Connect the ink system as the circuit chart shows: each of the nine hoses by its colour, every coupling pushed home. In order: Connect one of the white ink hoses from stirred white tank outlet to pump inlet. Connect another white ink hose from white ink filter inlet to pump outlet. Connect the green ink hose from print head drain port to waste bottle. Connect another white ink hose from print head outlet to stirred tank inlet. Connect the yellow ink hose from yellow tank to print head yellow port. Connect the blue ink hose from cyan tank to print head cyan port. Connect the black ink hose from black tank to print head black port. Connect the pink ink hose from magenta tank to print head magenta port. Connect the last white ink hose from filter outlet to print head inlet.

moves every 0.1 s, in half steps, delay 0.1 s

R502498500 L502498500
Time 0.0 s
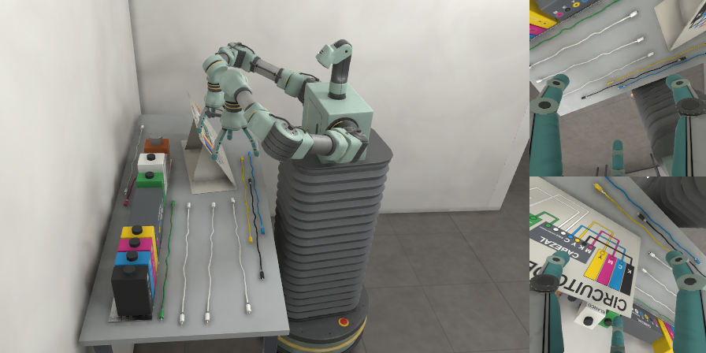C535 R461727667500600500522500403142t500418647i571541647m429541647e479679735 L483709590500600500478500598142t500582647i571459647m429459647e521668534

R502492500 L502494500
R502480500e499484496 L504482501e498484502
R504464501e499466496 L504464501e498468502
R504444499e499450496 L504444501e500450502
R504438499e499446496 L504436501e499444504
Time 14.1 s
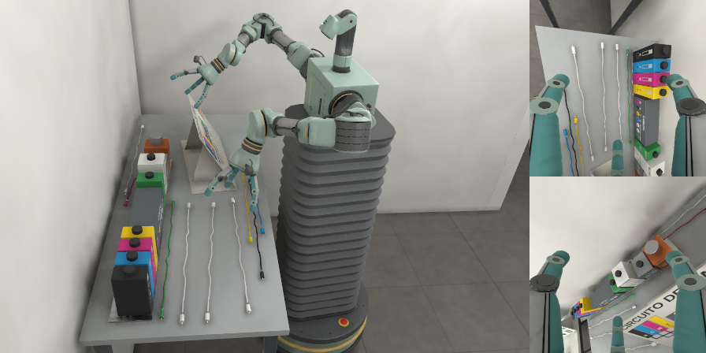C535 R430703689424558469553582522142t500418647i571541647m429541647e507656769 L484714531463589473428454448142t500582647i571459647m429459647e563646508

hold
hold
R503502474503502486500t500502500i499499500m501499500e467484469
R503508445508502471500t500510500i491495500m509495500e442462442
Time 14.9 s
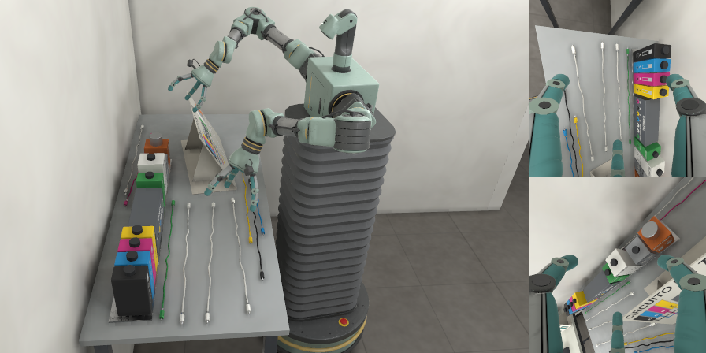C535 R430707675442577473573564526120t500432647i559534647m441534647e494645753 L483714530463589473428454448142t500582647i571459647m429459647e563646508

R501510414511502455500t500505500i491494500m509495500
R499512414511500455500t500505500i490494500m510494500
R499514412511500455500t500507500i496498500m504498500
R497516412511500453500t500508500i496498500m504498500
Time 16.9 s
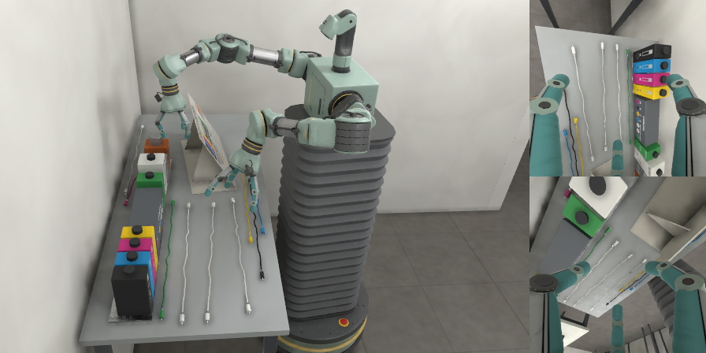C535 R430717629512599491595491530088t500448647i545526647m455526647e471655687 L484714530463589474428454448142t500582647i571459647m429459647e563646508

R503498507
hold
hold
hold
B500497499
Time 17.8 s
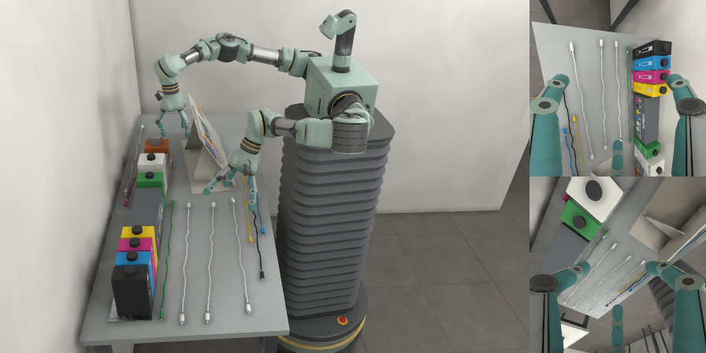C535 R428717642512599492596491527088t500448647i545526647m455526647e471655701 L480715541462589475427454450142t500582647i571459647m429459647e557645519

B494441477
B494438475
L505498495500500500500 B494440476
B495446479
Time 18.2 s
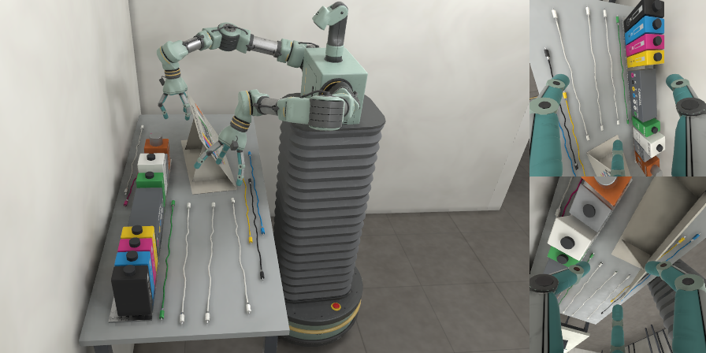C535 R425717681512599489597491520088t500448647i545526647m455526647e472655733 L469713577460589476423454456142t500582647i571459647m429459647e547645545

B496456483
B497468488
L503502490 B499483493
hold
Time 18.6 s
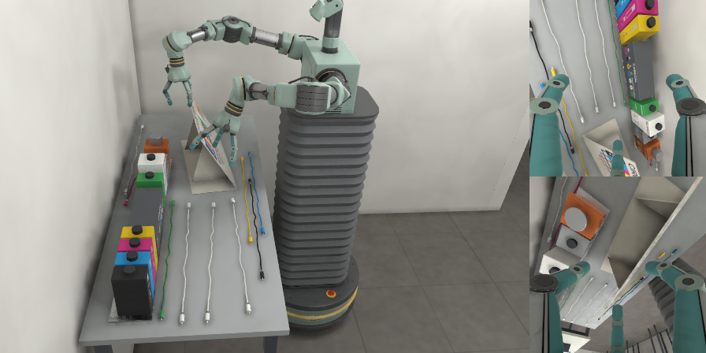C535 R425717700511599489598491517088t500448647i545526647m455526647e473655750 L465713594459589478422454459142t500582647i571459647m429459647e542646560

hold
hold
hold
hold
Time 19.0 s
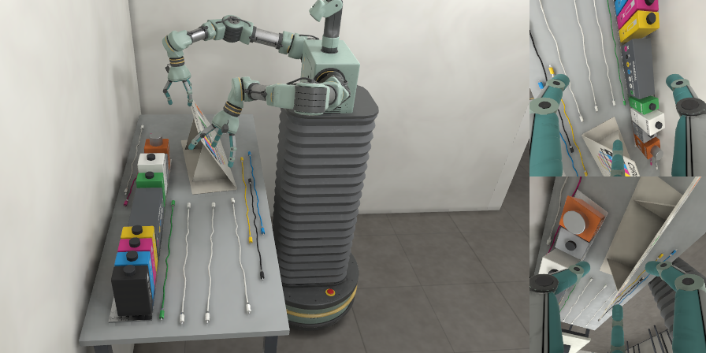C535 R424717697511599490598491517088t500448647i545526647m455526647e473655750 L465714591459589479422454458142t500582647i571459647m429459647e541646560

hold
hold
hold
hold
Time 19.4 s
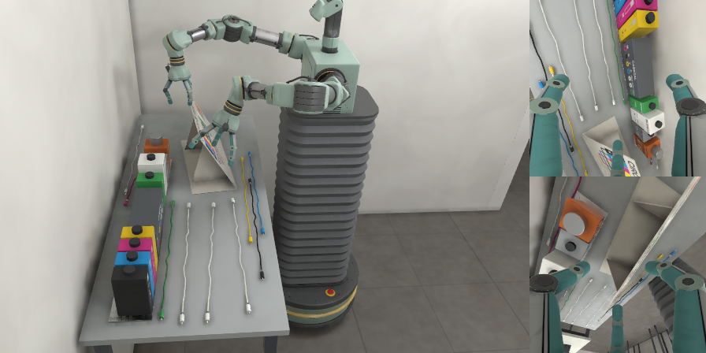C535 R424717700511599489598491517088t500448647i545526647m455526647e473655750 L465713594459589478421454459142t500582647i571459647m429459647e541645560

hold
hold
hold
R515520509e495524512
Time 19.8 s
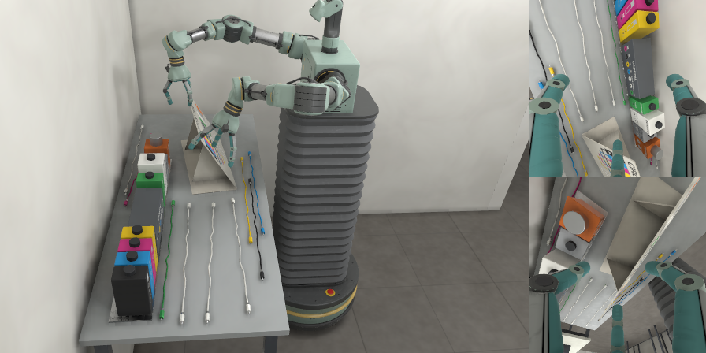C535 R424717698511599490598491517088t500448647i545526647m455526647e473655750 L465714592459589479422454458142t500582647i571459647m429459647e541646560

R527542512500498500500e492538526
R537564510e494544536
R539568511e496542536
R542570509e496536530
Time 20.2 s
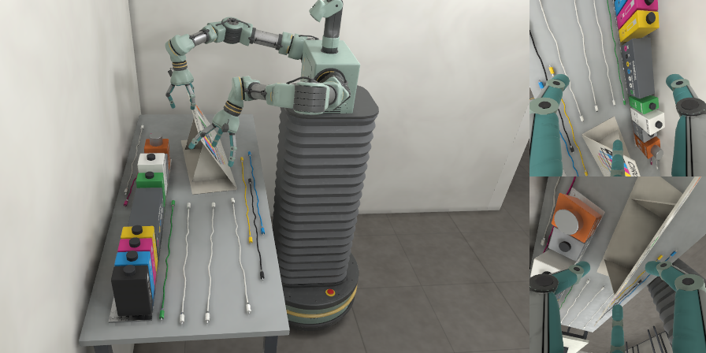C535 R429726700511599490598491517088t500448647i545526647m455526647e473660756 L465714593459589478421454459142t500582647i571459647m429459647e541645560

R543570511e496536528
R539564511e498532524
R533552510
R522532507
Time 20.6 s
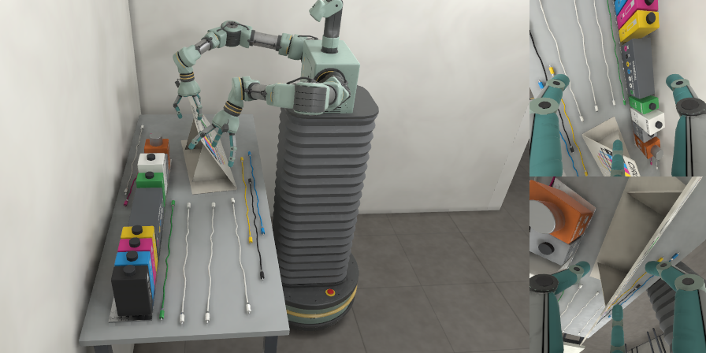C535 R435736701511599490598491518088t500448647i545526647m455526647e473665762 L465714593459589479422454458142t500582647i571459647m429459647e541646560

hold
R506502502
hold
hold
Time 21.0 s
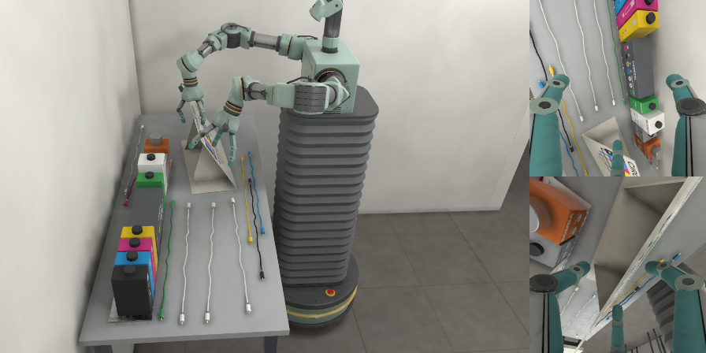C535 R437740701511599490598491517088t500448647i545526647m455526647e473666763 L465714593459589479421454458142t500582647i571459647m429459647e541646560

Rt500511500i490495500m509495500
Rt500521501i484491500m516491500
Rt500520502
Rt500526496i486492500m514492500
Rt500527493
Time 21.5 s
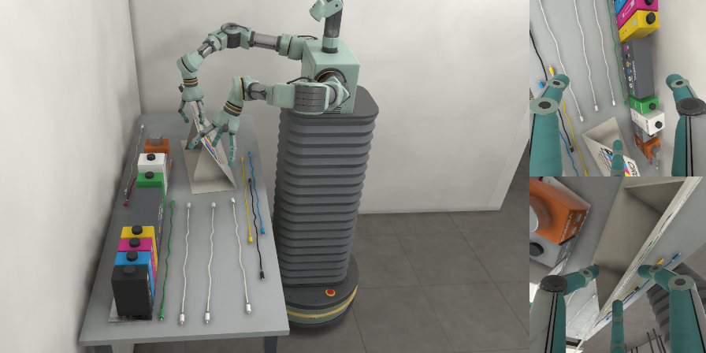C535 R437740701511599490598491518050t500470648i530518647m470517647e473666763 L465714593459589479422454458142t500582647i571459647m429459647e541645560

Rt500527491
Rt500523491m507495499
Rt500521490i497497499m508494498
Rt500520490i496496499m509492497
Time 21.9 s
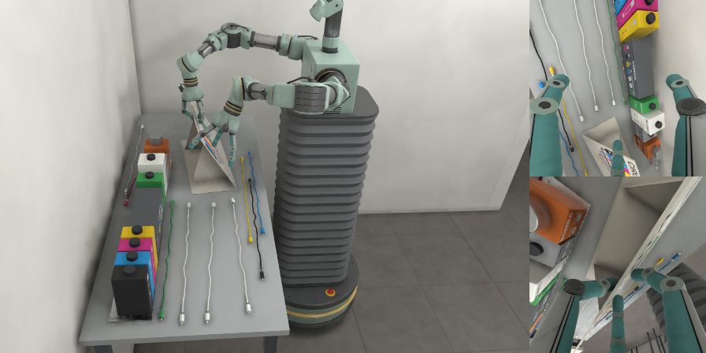C535 R437740701511599490598491518028t500495640i525516647m474517647e473666763 L465714593459589479422454458142t500582647i571459647m429459647e541645560

Rt500519491i495494498m509489496
Rt500519490i495490497m508485495
Rt500521487i494486496m507480493
Ri494482495m507478493
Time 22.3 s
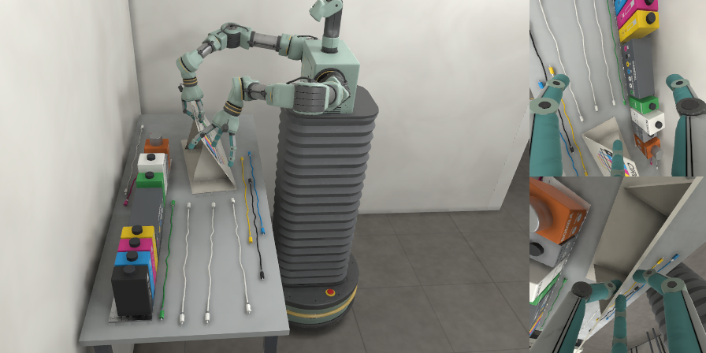C535 R437739701512599490598490518025t500500642i525519647m476519647e472666762 L465714593459589479421454458142t500582647i571459647m429459647e541645560

R508498503i493478493
R524490508498498502500
R543478515
R569462520498496502500
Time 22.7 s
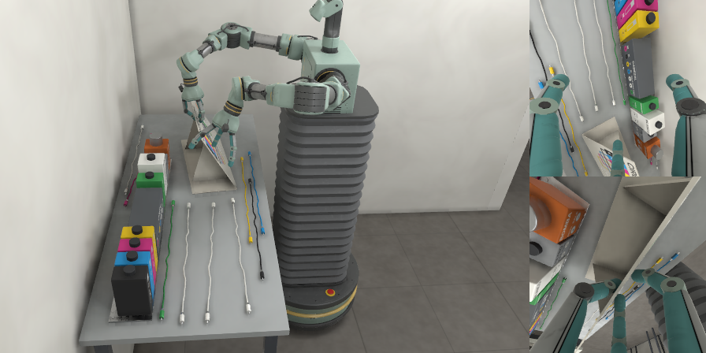C535 R438739702512599490598490518023t500499644i525516647m477517646e473665765 L465714593459589479421454458142t500582647i571459647m429459647e541645560

R589450524498496502500
R597434524498494502500e526444560
R595422526e529436552
R582416533498504502500e535434554
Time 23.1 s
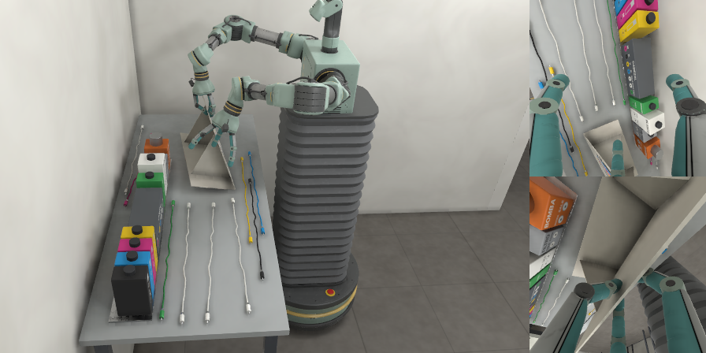C535 R454729706512599489597491521020t500501642i524513646m478514646e477656775 L465714593459589479421454458142t500582647i571459647m429459647e541646560

R569422542498514500500e538440559
R551444555498526500500
R534468564500536498500i501502501m497500501
R522486571500542498500i501504501m494500501
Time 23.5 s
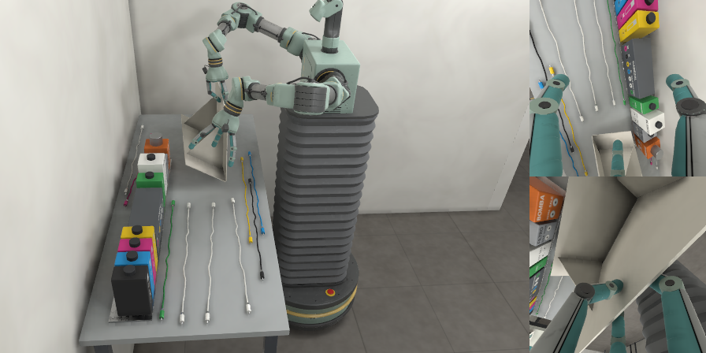C535 R464719714510599487599492509020t500501643i524513646m478515646e484647786 L465714593459589479422454458142t500582647i571459647m429459647e541646560

R515494573500544500500i502504502m492499502
R513496573500542500500i502497501m491493501
R513496573500542500500t500516487i503489500m491487500
R513496573500542500500t500516488i502482499m496483499
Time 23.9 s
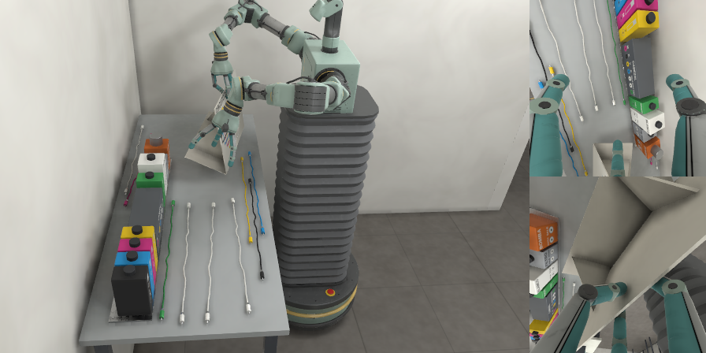C535 R466719725507599485599491487034t500508640i524523648m472519648e491647798 L465714593459589479421454458142t500582647i571459647m429459647e541646560

R511496573500544500500
R511496573500544500500
R507496573502544500500i501489497m509494496e547500551
R503496574502542500500i502484496m512493495e547500547
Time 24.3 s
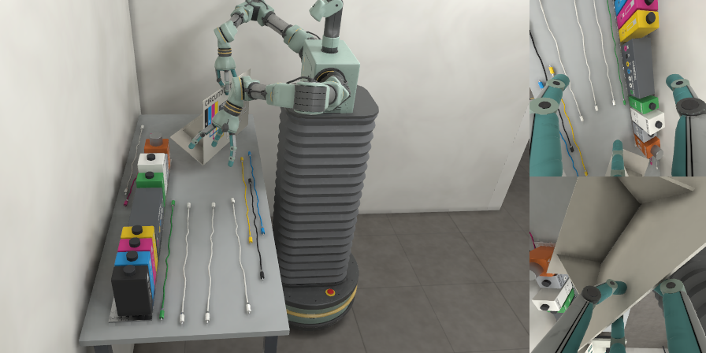C535 R467719737503599483592491462032t500506641i524521648m471517649e500647809 L465714593459589479421454458142t500582647i571459647m429459647e541646560

R501496574502542500500i503483495m513492494e547502545
R501496574500544500500i500481495m513486494e547508545
R501496574500544500500i497480494m512479493e547510543
R501496574500544500500i495479494m511475492e547516543
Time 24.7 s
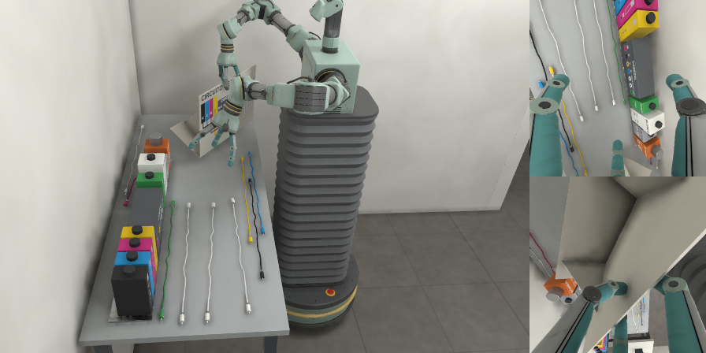C535 R467719749499599483579491439033t500508640i526518646m475523647e509648817 L465714593459589478421454458142t500582647i571459647m429459647e541646560

R501496576502542500500e545528543
R499496576502544500500e544534541
R497496578502544500500e542534537
R495498580500544500500e542530533
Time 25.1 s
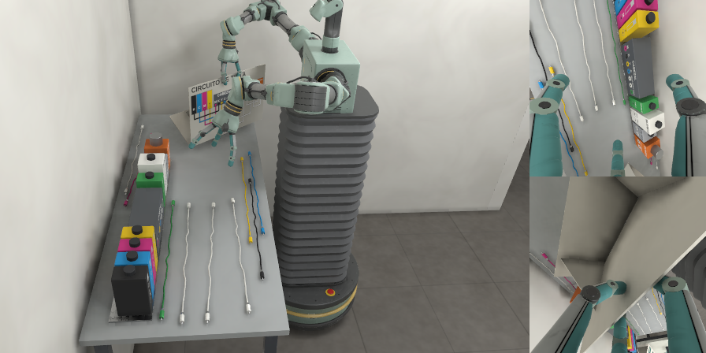C535 R466719763495599484561491421029t500506641i525517646m476520647e517654825 L465714593459589478421454458142t500582647i571459647m429459647e541646560

R493496582500542502500e542534531
R493496584502542500500
R495496584502544500500
R495496582502544500500
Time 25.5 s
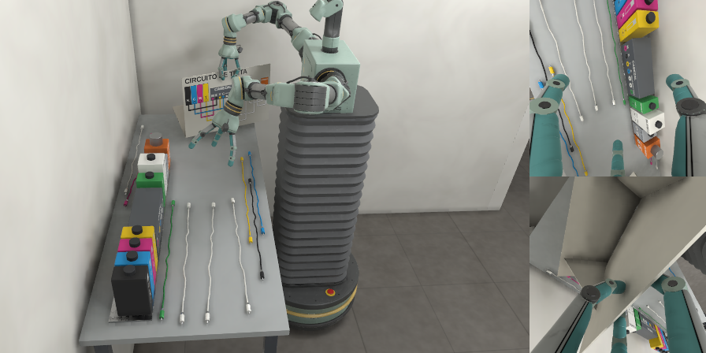C535 R465719779491599486536491407027t500505642i525516646m476519647e526659831 L465714593459589478421454458142t500582647i571459647m429459647e541646560

R493502580502542502500
R494524566502538500500
R497548546502530500500
R501564522502520500500
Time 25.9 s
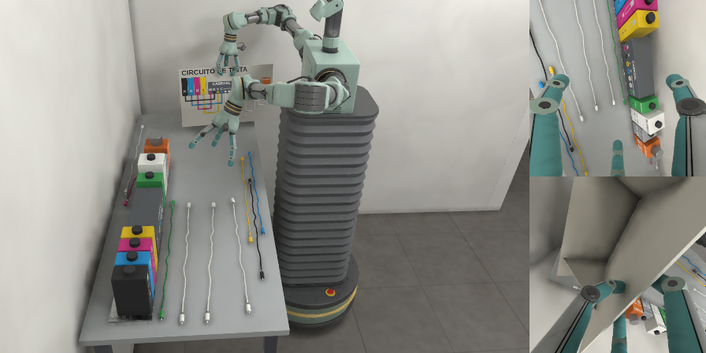C535 R463723791488599489513491401027t500505642i525516646m476518647e531664834 L465714593459589478422454458142t500582647i571459647m429459647e541646560

R502562506
R502542498
hold
hold
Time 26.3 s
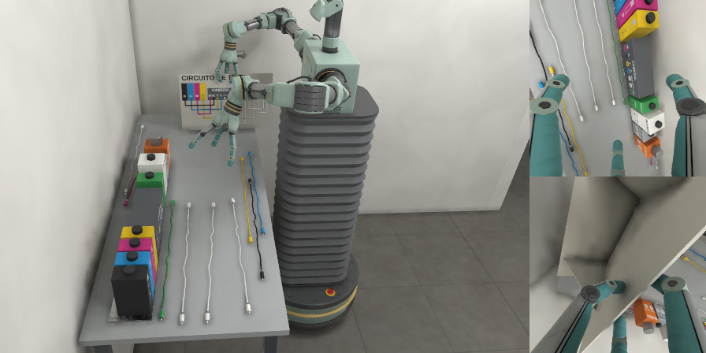C535 R463731792487599490509491401028t500505642i525516646m477519647e531667834 L465714593459589478422454458142t500582647i571459647m429459647e541646560

Ri498496501m498492499
Ri498494502m497488499
R502504504i497491501m496483498
R501504522i497485499m500481497
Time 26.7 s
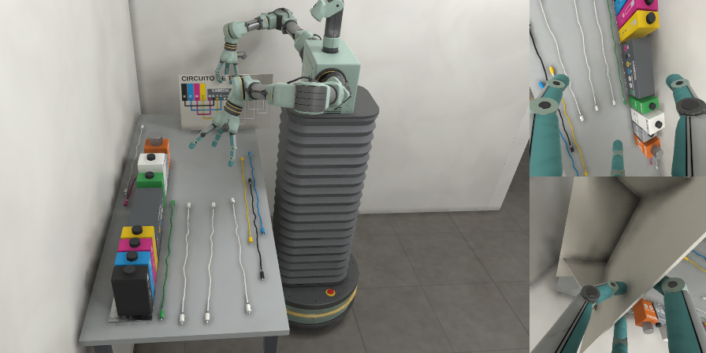C535 R463731791487599490509491401032t500508640i525520648m475522647e531667834 L465714593459589478422454458142t500582647i571459647m429459647e541646560

R499504544500502500500i496480496m503480496
R498510562500504498500i495479494m506478495
R497514572500506498500
R497520576
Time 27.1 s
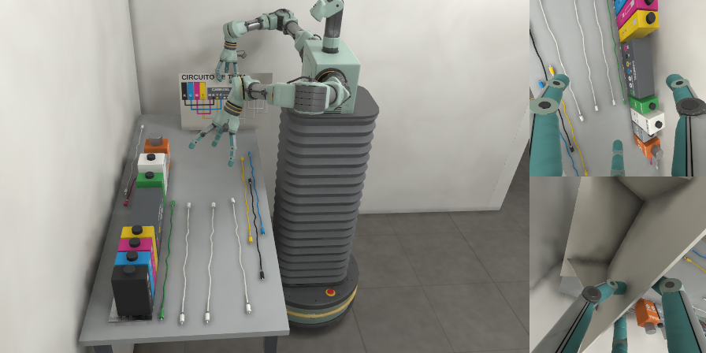C535 R462731798487599489509490401030t500506641i525518648m476520647e534669835 L465714593459589478421454458142t500582647i571459647m429459647e541646560

R497526578502506498500i500493497m500490499
R497532576i500491496m499485499
R499536574502504496500i501488495m500481498
R502536568502504496500i500482495m503479498
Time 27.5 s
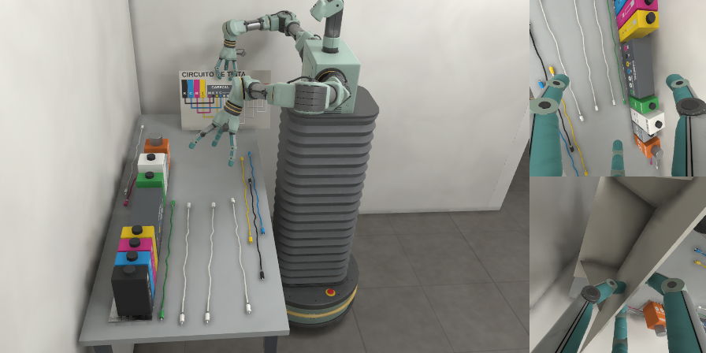C535 R461734811487598489506490401031t500506641i525520646m476522647e537671836 L465714593459589478422454458142t500582647i571459647m429459647e541646560

R502534558i497480496m506478497
R504526536i495479496m508477495
R505516516
hold
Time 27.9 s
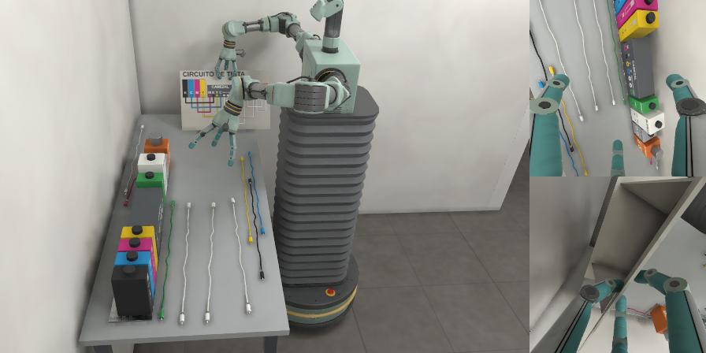C535 R460739821487599489504489401026t500501645i525517646m475519648e537673837 L465714593459589478421454459142t500582647i571459647m429459647e541646560

hold
hold
R506506496t500512492i500499501m500498500
Rt500501500i500501500m500501500
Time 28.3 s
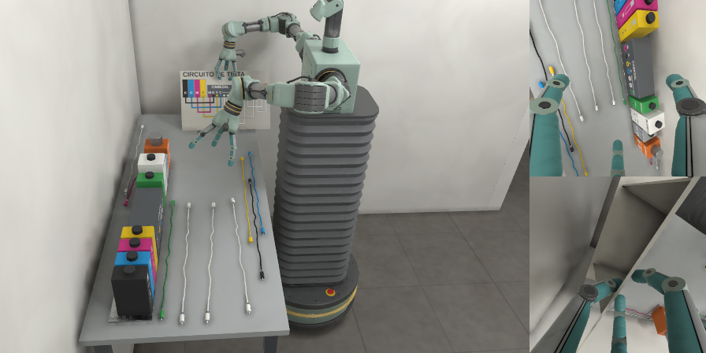C535 R460739821487599489504490401025t500501645i525517646m475518648e537673837 L465714593459589478422454458142t500582647i571459647m429459647e541646560

Rt500499500i501501500m499501500
R504500498t500497500i503500500m497501500
R502476504t500496499i505501500m496501500
R501452512t500487499i509503500m492502499
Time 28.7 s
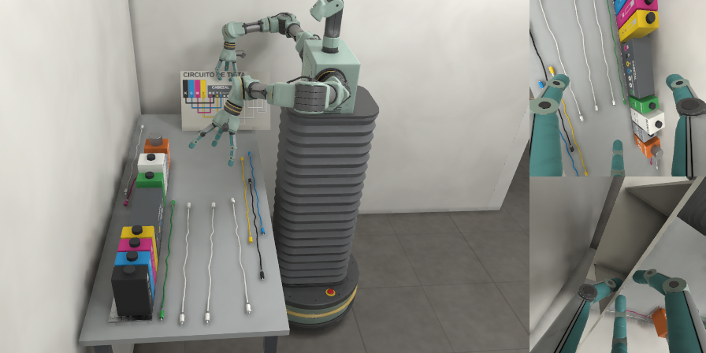C535 R460739821488599490504491401030t500498645i527519646m473520648e537673836 L465714593459589478421454458142t500582647i571459647m429459647e541646560

R499428518t500474501i516507500m487504499
R500418524t500464501i521510500m482507499
R500414524500502500500t500465501i524512500m478510499
R500418524t500472500i519510500m482509499
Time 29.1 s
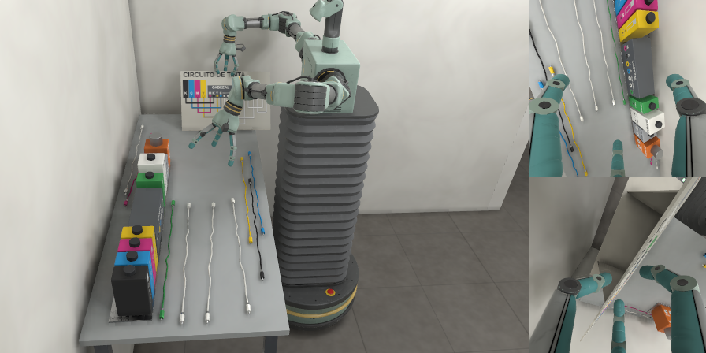C535 R460729824488599490504491401070t500469647i543526647m460525647e538671837 L465714593459589478422454458142t500582647i571459647m429459647e541646560

R499440514i510505500m490504499
Ri502500500m499500500
R502488500i497498500m504498500
Ri495497500m506497500
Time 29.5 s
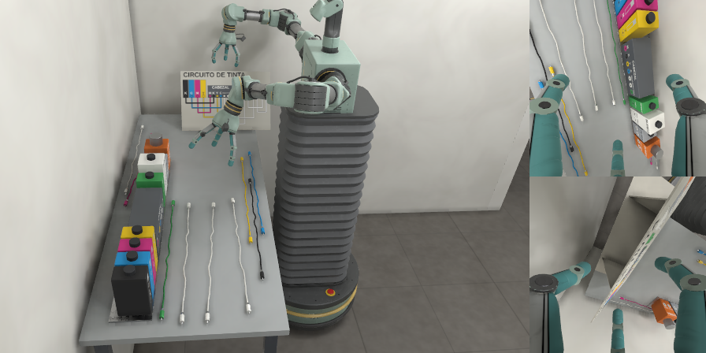C535 R460720827488599490503490401103t500448646i556533647m447530646e537669836 L465714593459589478422454458142t500582647i571459647m429459647e541646560

Ri494496500m506496500
Ri494496500
Ri494496500m503498500
R502496496i495497500
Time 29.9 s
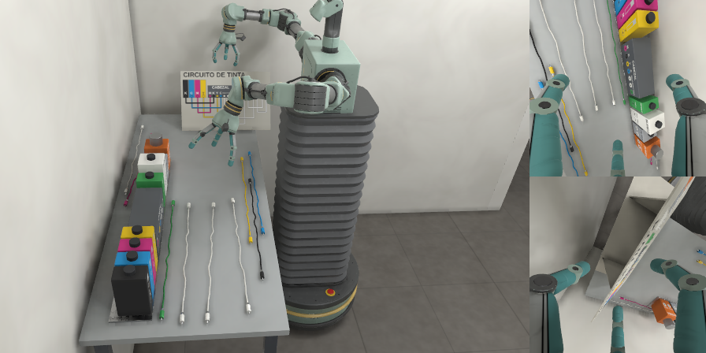C535 R460720827488599490503491400092t500447646i549528647m454527647e537669836 L465714593459589478421454459142t500582647i571459647m429459647e541646560

Ri496498500
hold
R504496496
hold
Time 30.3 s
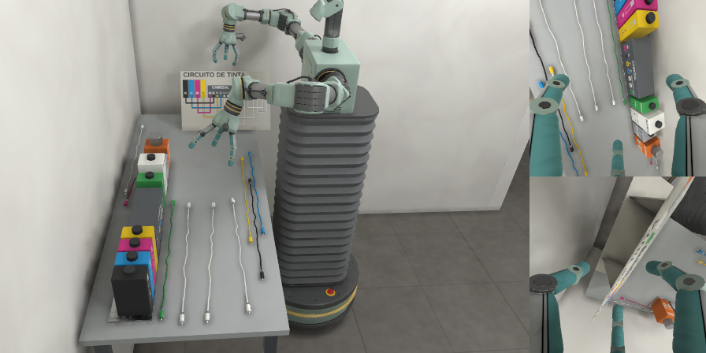C535 R460720827488599490503491400089t500447646i546526647m454526646e537669836 L465714593459589478422454458142t500582647i571459647m429459647e541646560

hold
hold
B500502500
B500509500
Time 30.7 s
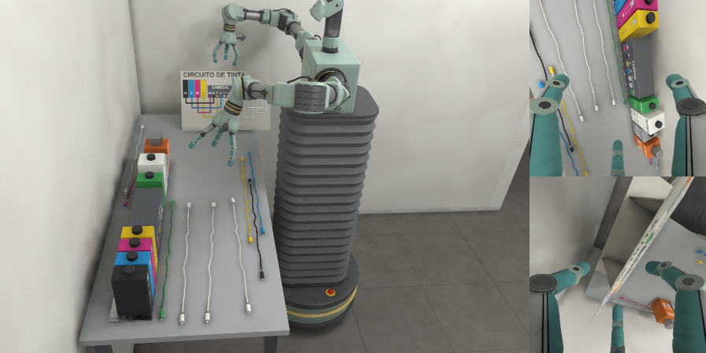C535 R460720827488599490503491400089t500447646i546526647m454526646e537669836 L465714593459589478422454459142t500582647i571459647m429459647e541646560

B500519500
B501530500
B501540501
B501549501
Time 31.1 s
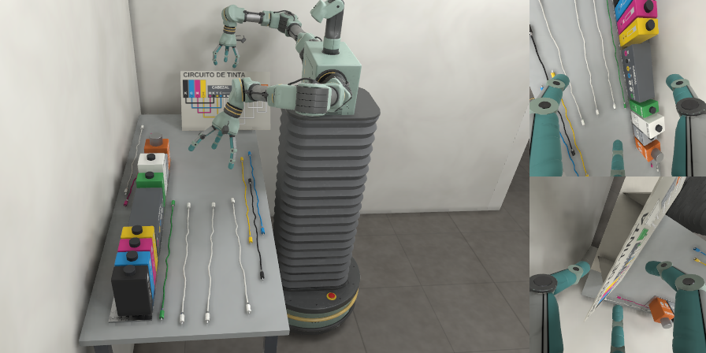C535 R460720816488599490503490401089t500447646i546526647m454526646e538669825 L466713583459589478421454459142t500582647i571459647m429459647e542646548

B501556501
B502561500
B502565500
B502567500
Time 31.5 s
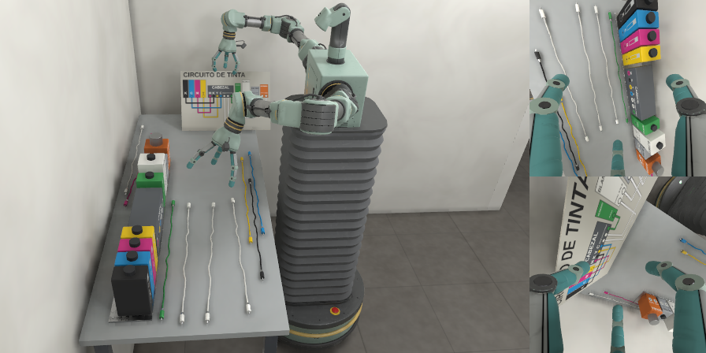C535 R462719790488599490503491400089t500447646i546526647m454526646e539669800 L468714557459589478422454458142t500582647i571459647m429459647e544646524

B501568501
B501567501
B502564501
B502559501
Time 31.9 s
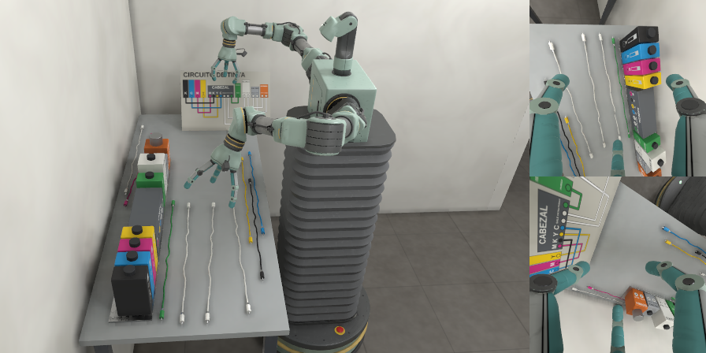C535 R464719762488599490504491400089t500447646i546526647m454526646e541669773 L470714529459589478422454458142t500582647i571459647m429459647e546646497

B501553501
B501545500
B501536500
B501526500
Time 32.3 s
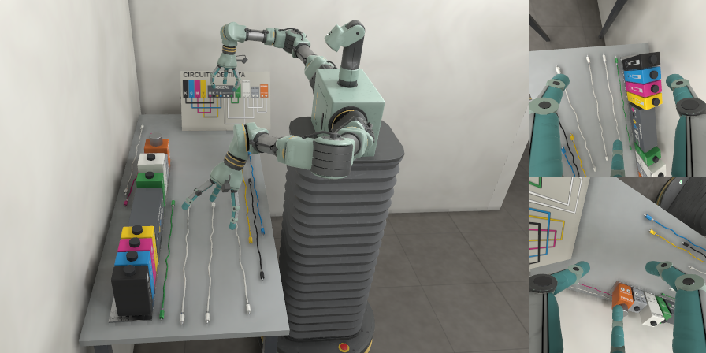C535 R465719741488599491504491400089t500447646i546526647m454526646e542669753 L471714508460589479422454458142t500582647i571459647m429459647e547646478

B500516500
hold
hold
hold
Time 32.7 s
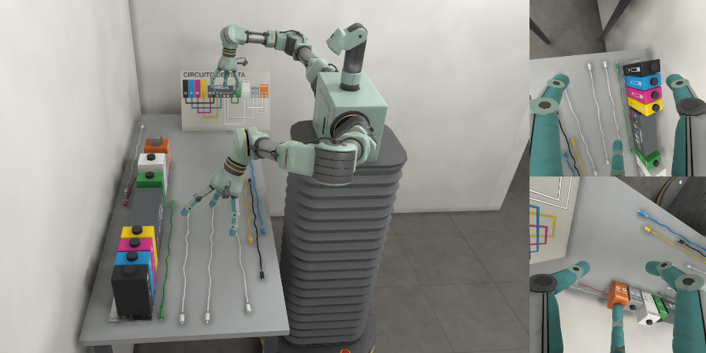C535 R465720739488599490504491400089t500447646i546526647m454526646e543669749 L472714506459589478422454458142t500582647i571459647m429459647e547645474

hold
hold
hold
hold
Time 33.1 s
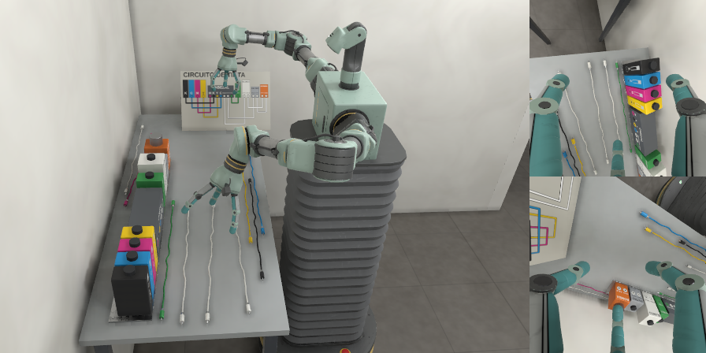C535 R465720740488599490504491401089t500447646i546526647m454526646e542669749 L472714506460589478422454458142t500582647i571459647m429459647e547646473

hold
hold
hold
L502498500
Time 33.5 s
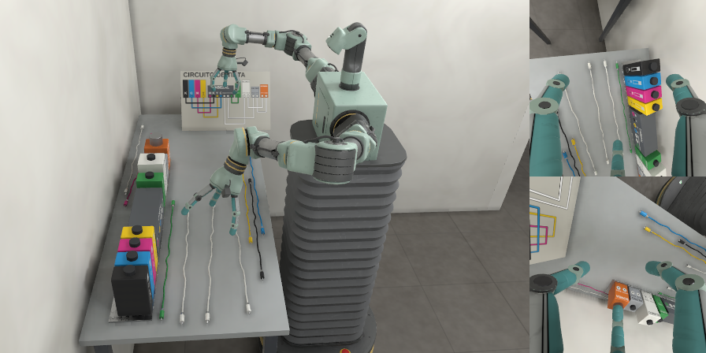C535 R465719739488599490504491401089t500447646i546526647m454526646e542669749 L472714506460589478422454458142t500582647i571459647m429459647e547646473

R502504498e494506498 L502506498e496508502
R502516496e494518498 L502518498e496520502
R502532496e494534498 L504534498e496536502
R502546498e496546498 L504548498e496548502
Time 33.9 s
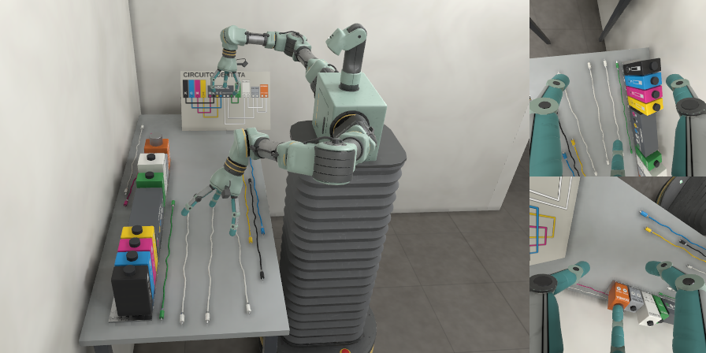C535 R465722739488599490504491401089t500447646i546526647m454526646e542672749 L472717506460589478422454458142t500582647i571459647m429459647e547648473

R502558500e496554500 L502560498e494558502
R504562500e496556500 L502564498e494562500
R504556498e496554500 L502556498e496556502
R502552498e496552498 L504552498e496554502
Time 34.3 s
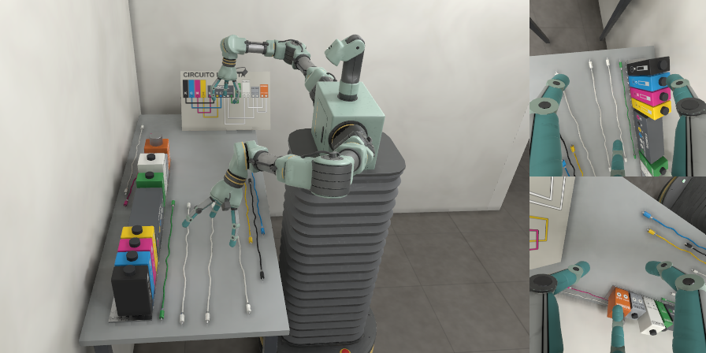C535 R465734740488599490504491400089t500447646i546526647m454526646e543681750 L471729506460589478422454458142t500582647i571459647m429459647e547658473

R502546498e494550498 L504548498e496552502
R502546498e494550498 L504550498e496552502
R502546498e494550498 L502550498e496552502
R502548498e496552498 L502550500e496552502
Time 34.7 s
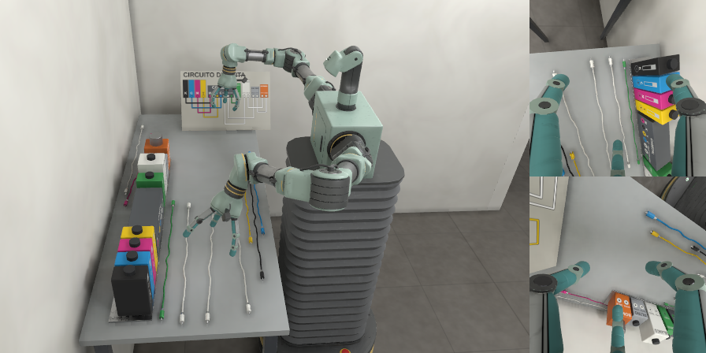C535 R465742739488599490504491401089t500447646i546526647m454526646e542690749 L472736506460589478422454458142t500582647i571459647m429459647e547667473

R502548498e496550498 L502548500e496552502
R502548498e496550498 L502548500e496552502
R504550498e496550498 L502550498e496552502
R504548498e496552498 L502550498e496552502
